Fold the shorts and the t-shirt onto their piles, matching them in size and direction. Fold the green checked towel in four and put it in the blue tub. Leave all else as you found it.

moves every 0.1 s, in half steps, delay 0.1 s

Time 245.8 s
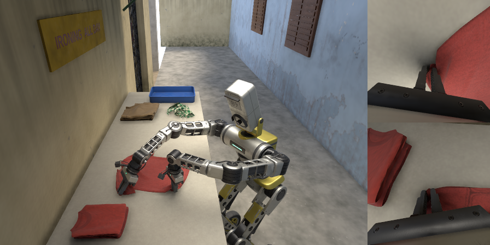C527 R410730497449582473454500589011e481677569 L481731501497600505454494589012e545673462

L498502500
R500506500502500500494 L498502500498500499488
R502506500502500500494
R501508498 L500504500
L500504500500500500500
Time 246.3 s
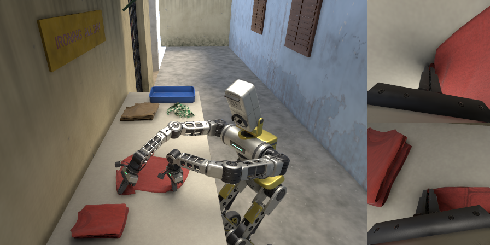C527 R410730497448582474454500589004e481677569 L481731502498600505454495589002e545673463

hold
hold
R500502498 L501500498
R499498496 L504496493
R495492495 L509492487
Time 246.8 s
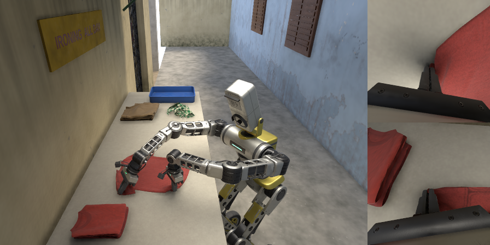C527 R410730497449582474454500589004e481677568 L482731501498600505454495589002e545673462

R493488496 L513488485
R492486494 L519488483
R490488494 L522490482
R490490494 L523492484
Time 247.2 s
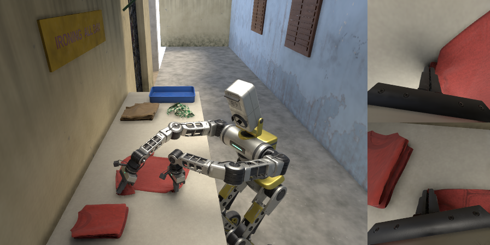C527 R408728496449582474454500589004e482677565 L485729498498600504454495589002e548671457

R491494496 L522496489
R491496496 L517498492
L511500493
R498500499 L505500497
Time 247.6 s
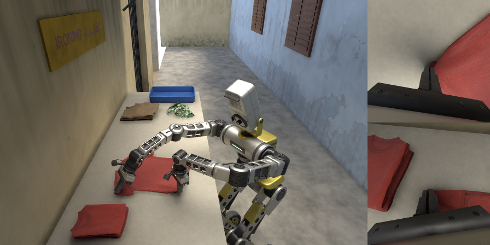C527 R406727495449582474454500589004e483678562 L489728496497600505454495589002e551670454

hold
hold
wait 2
R499492504500504500500 L500498502500504500500
R500482508500508498500 L501494504500508500500
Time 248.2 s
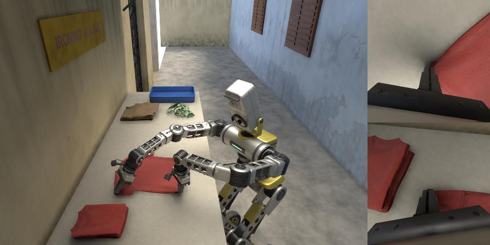C527 R406726495449582474455500589004e483678562 L490728495498600505455495589002e551670453

R503472512500512498500 L503488505500512500500
R504464517501516498500 L504486507500514500500
R506460525503520495500 L502484510500518498500
R507460529501524494500 L503484514498520499500
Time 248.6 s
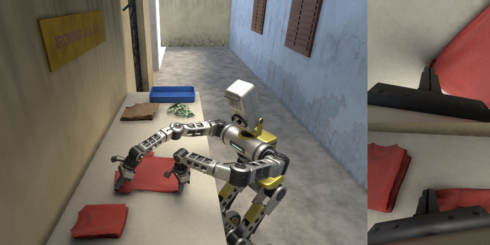C527 R407720498448583480464500593004e483673563 L490725496498600505463495593002e551669454

R508462535501524496500 L504484516498520500500
R507464539503522495500 L504486517500520500500
R510466541501522494500 L505488519500520500500
R510470541501522494500 L505488519500520500500
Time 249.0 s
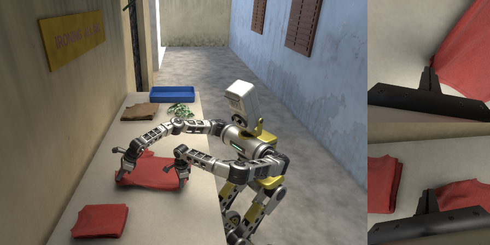C527 R409711506449585490481500598004e483667567 L491722500499600504478496597002e550667456

R510472543501522496500 L505488519500520500500
R511474545501522496500 L505490519498518499500
R509474547501520496500 L505490521498518499500
R509478547501520496500 L503490522500518500500
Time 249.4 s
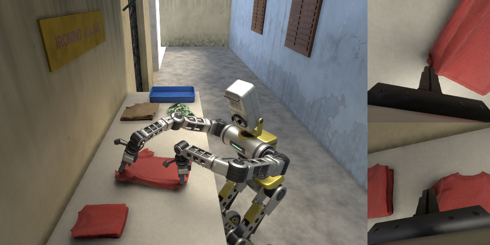C527 R411705516451587499498500600004e483662573 L492720505500600503493497600002e549666459

R512482549501520496500 L505492521500516500500
R512488551499518494500 L505496521500516500500
R512498551499518494500e501484537 L506500523498516500500
R510510551499520496500 L506504523498516500500
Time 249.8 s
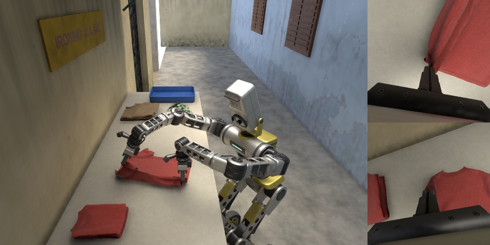C527 R413702527454589505512501599003e483658581 L493718509500600503505497600002e547666462

R512518549501520496500 L505508521500518500500
R511522547501518496500 L503510522500518500500
R509526545499520496500 L505512521500516500500
R509528545499520494500 L505512521500518500500
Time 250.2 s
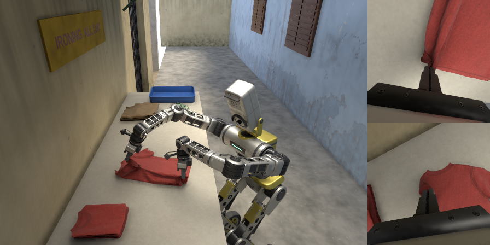C527 R416706537458590512527500596003e482658589 L494720514500600502518498598002e546667464

R510528543499520494500 L505512519500520500500
R510532541499522496500 L505512519498518500500
R508534541499522496500 L504514517498518500500
R509536539499522494500 L504514516500520500500
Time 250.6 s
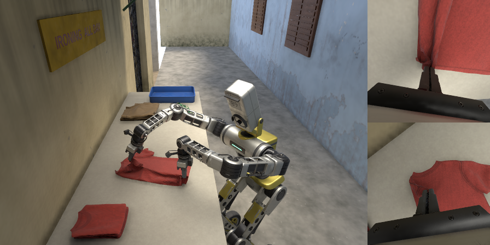C527 R418713547463591517542500591003e482660595 L495723519500600501532499595002e544668466

R508538535497524495500 L504514516500522500500
R508540533497524495500 L504514516498520500500
R507538527497520497500 L503516514498518500500
R505536521497518497500 L502514510500516500500
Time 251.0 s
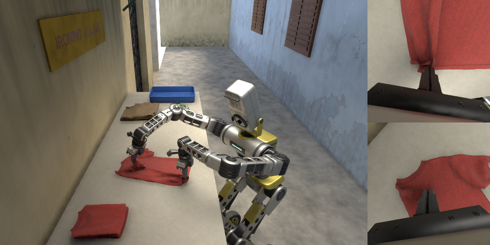C527 R420721554470593521557500582003e481663599 L496726522500600500546500589002e543670468

R503530514499516496500 L501510506500514500500
R500520510500512498500 L501506504500510500500
R501510506 L500504502
R500504502
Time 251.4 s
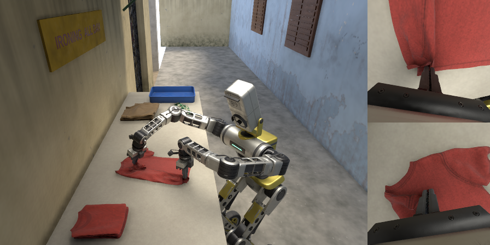C527 R420727557474594523566500575003e480665600 L496728523500600500554500584002e543671469

hold
hold
hold
R500490498500496500500
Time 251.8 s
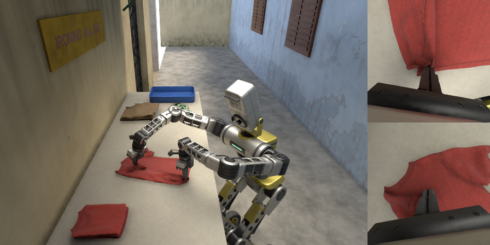C527 R420727557474594523565500576003e480665600 L496728524500600500554500584002e543671469

R499478496500494502500
R496464493501490504500
R495456487503486503500
R493450479503482503500
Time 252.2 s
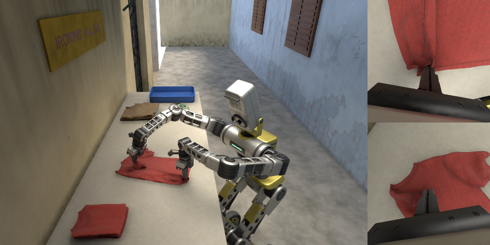C527 R420720556471593521559500580003e481663599 L496728524500600500554500584002e543671469

R491446473503478503500
R492448465503476505500
R490454459503476505500e506478472
R489462453503476505500
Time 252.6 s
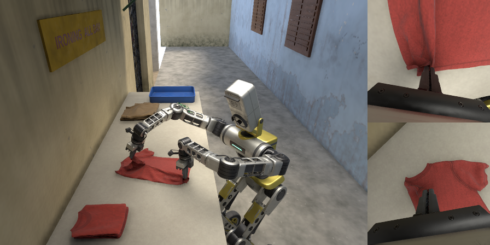C527 R418709548464592518544500590003e482658595 L496728523500600500554500584002e543671469

R487470448501476506500
R486484442501474506500
R485492440501474506500
R485496438501474506500
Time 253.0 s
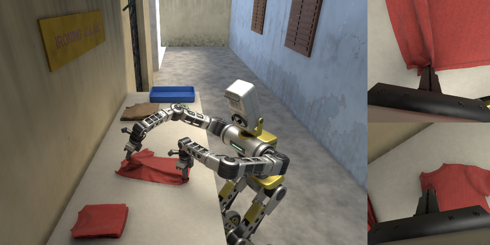C527 R415704537458590512528500596003e483657588 L496728523500600500554500584002e543671469

R485498438501474506500
R485502438499476506500
R485506438499476506500
R486514442499478506500
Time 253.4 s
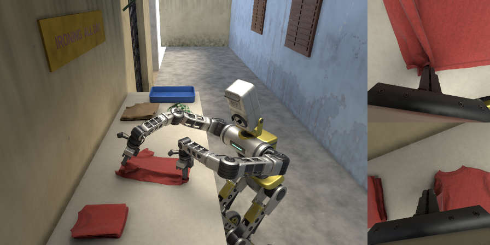C527 R412704524453588505510500600003e483660579 L496728523500600500554500584002e543671469

R489524445500480508500
R491530453500482508500
R493530461499484506500
R493526471499488504500
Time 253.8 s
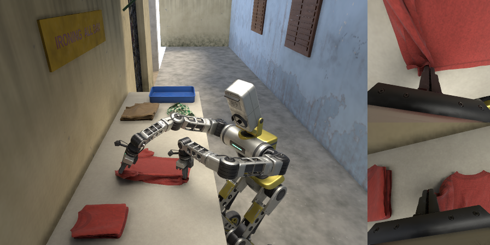C527 R409711511448585497494500600003e483665570 L496728523500600500554500584002e543671469

R495518479499492504500
R496510491500496502500
R498502499500498500500
hold
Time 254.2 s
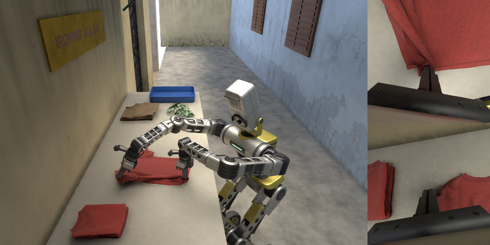C527 R409713509447585495489500599003e483667568 L496728523500600500554500584002e543671469

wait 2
R500500500
hold
R501500504500502500500
R501502514500506498500
R504504524500508498500
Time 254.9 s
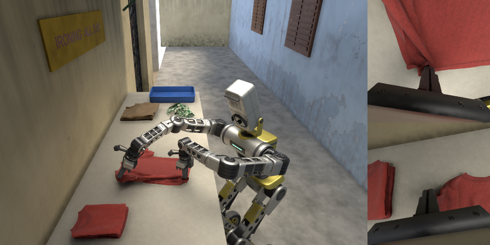C527 R409713509447585495490500600003e483667569 L496728523500600500554500584002e543671469

R506504534499512496500
R508506541501516494500
R508508550501518494500
R510508551501520494500
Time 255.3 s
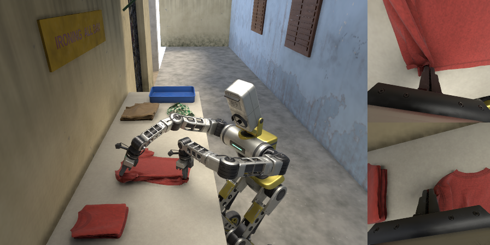C527 R410714517450587500501500600003e481665576 L496728523500600500554500584002e543671469

R510508551501520494500
R510510551499520494500
R511508553499522494500
R512506551499524494500
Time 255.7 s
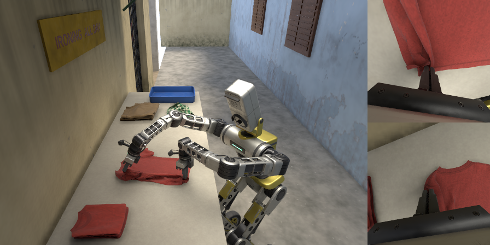C527 R412716527454589506514500599003e481664582 L496728523500600500554500584002e543671469

R512508549499524496500
R512510551499522496500e501490529
R512508551499522494500
R512508549499520494500
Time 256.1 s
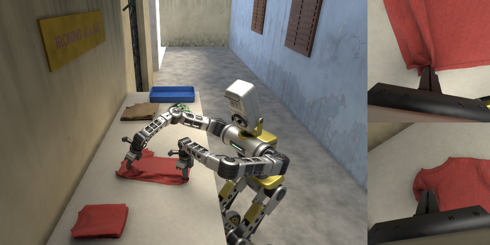C527 R415718540459590514534501594003e481662591 L496728523500600500554500584002e543671469

R512510549499520494500
R512512551499522494500
R514514548499522494500
R512518542497518495500
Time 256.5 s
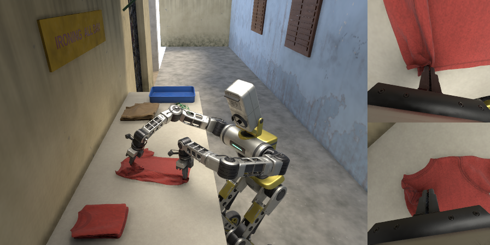C527 R418720551466592518548500587003e481663598 L496728523500600500554500584002e543671469

R511522536497514495500
R509522529499512494500
R505520519499508496500
R503514512500504498500
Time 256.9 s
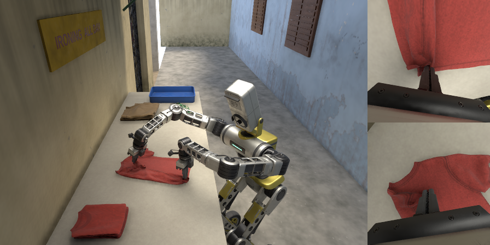C527 R420725558472594520557500582003e481664603 L496728523500600500554500584002e543671469

hold
R500500500500502500500
hold
R500500500
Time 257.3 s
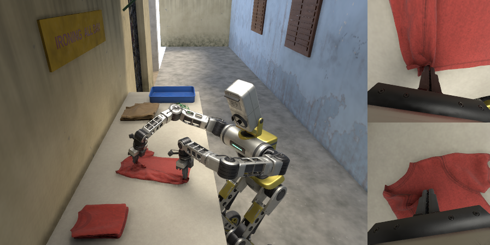C527 R420726559472594520559500581003e481665603 L496728523500600500554500584002e543671469

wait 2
R502500501500502500500
R507502502500504500500 L502502501
R511504503500508500500
R514506505500510500500 L502504501
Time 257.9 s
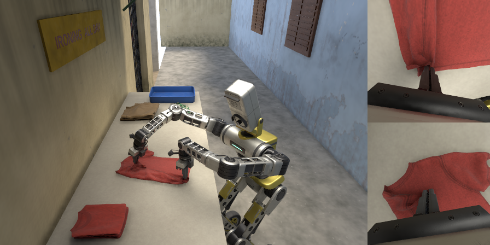C527 R421726560473594521561500579003e481665604 L497728524500600500554500584002e543671469

R514506505500510500500 L503504503
R514506505500510500500 L503504503
R511506503500508500500
R507504504500506500500 L502502501
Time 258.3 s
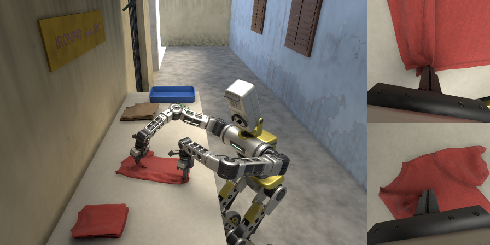C527 R424728561474594523567500575003e482665605 L497729524500600500554500584002e542671469

hold
R502500500
hold
hold
hold
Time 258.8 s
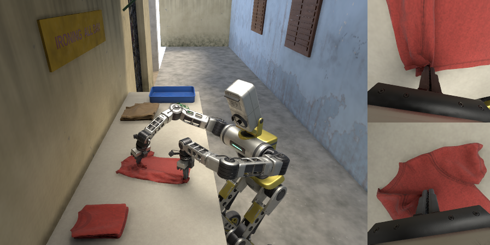C527 R425728561474594523568500573003e482665605 L497729524500600500554500584002e542671469

R500500500500500500512 L500500500500502500514
hold
L500500500500500500500
hold
R500500500500500500510 L500500500500500500510
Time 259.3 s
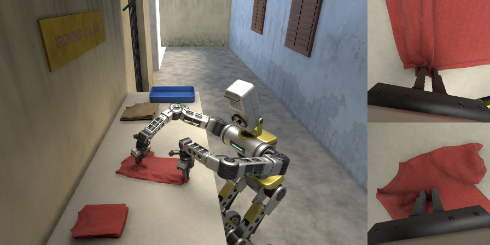C527 R425728561474594523568500573015e482665605 L497729524500600500554500584016e543671469

hold
hold
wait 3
R501490504 L502490501
R504480507 L505478503500498500500
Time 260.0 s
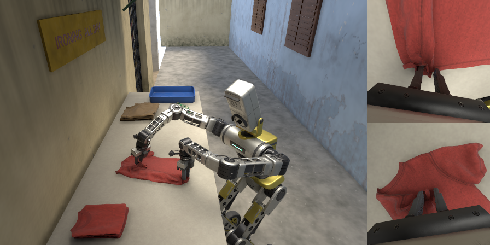C527 R425727561475594523568500573025e482664606 L497728524500600500554500584026e543671469

R507466513 L505462505500494500500
R507456519 L506452507500488500500
R507450527 L504446509500478500500
R508448533 L502444508500470500500
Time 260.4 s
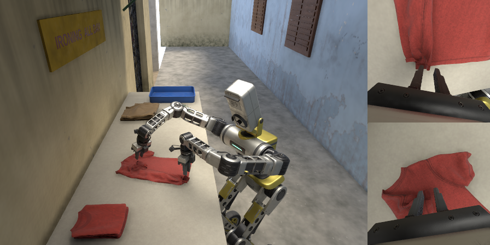C527 R427718565474594523568501573025e484661610 L499719526500600500546500589026e544666470

R508454541 L501452504500468500500
R510462549e520486538 L500464502500468500500
R510474551e520492540 L500476502500472500500
R509482547500500498510 L500484500500476500510
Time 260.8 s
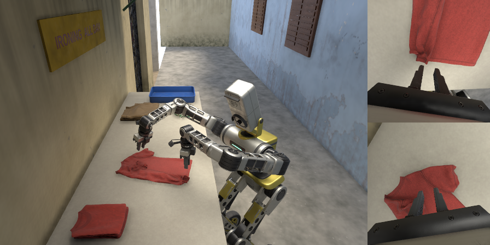C527 R429710575474594523568501573025e488659619 L499710527500600500524500597026e545661471

R507490539 L500492500500482500500
R507494527 L500496500500488500500
R504498516
hold
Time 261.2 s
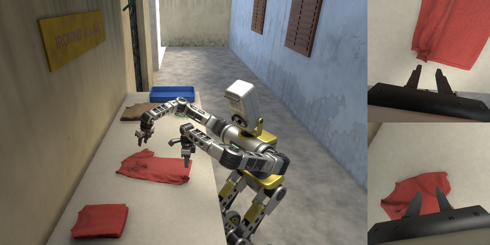C527 R430708582475594522568500574035e490660624 L499709527500600500514500599036e545660472

hold
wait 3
R500500498 L500500498500498500500
B500500499
R499500496 B500500497
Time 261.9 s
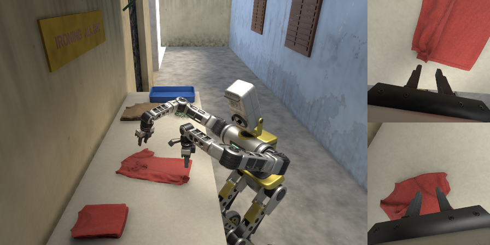C527 R430708582475594523568500573035e490660624 L499709526500600500513500599036e545660471

R499500494 L501500498 B500500495
R498500492 L501500496 B500500493
R498500490500498502500 L501500494500498500500 B500500492
R497500488 L502500491 B500500491
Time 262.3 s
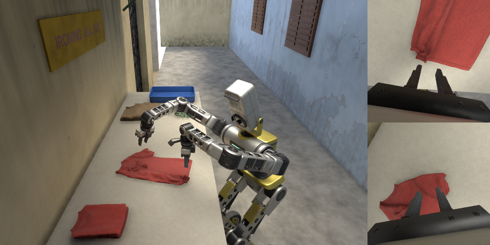C527 R430708583475594523569500572035e491660625 L498709528500600500515500599036e544660472

R498500482500496500500 L503500489500496500500 B500500490
R495500479 L503500489500496500500 B500500488
R494500477500496500500 L503500487500496500500 B500500486
R496500474500494500500 L503500485500496500500 B500500485
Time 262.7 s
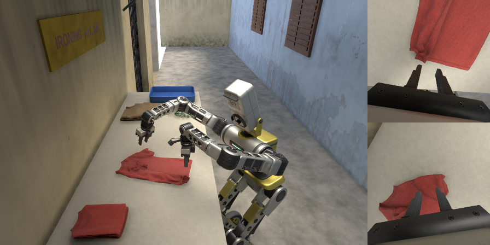C527 R431708585475594524570500572035e493659625 L498709528500600500516500599036e542660471

R495498472500494500500 L504500483500494500500 B500500484
R492498467500494500500 L504500483500494500500 B500500483
R492500465500494500500 L505500480500494500500 B500500482
R493502463500494500500 L505500478500494500500 B500500481
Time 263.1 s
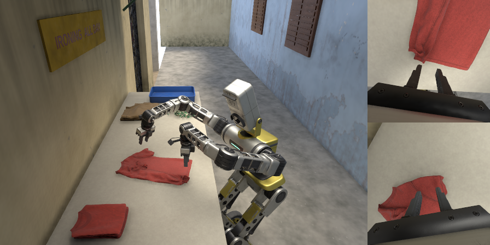C527 R431708586476594524570500571035e494658625 L498709529500600500516500599036e539660470

R493500461500492500500 L505500478500492500500 B500500480
R492500459500492500500 L505500476500492500500 B500500479
R492500457500492500500 L506500474500492500500 B500500478
R489500455500492500500 L506500474498492500500 B500500477
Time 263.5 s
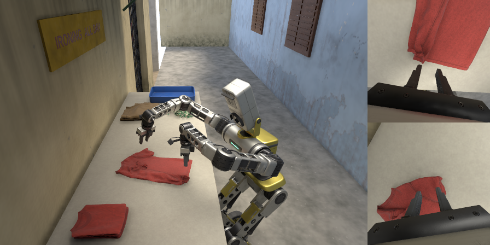C527 R431708587476594524570500571035e496657625 L498709530500600501517500599036e537659469

R489500453500492500500 L506500474500492500500 B500500477
R488500451500492500500 L508500471500492500500e513492476 B500500477
R490500449500490500500 L507500469500490498500 B500500476
R490500449500490500500 L507500469500490498500 B500500476
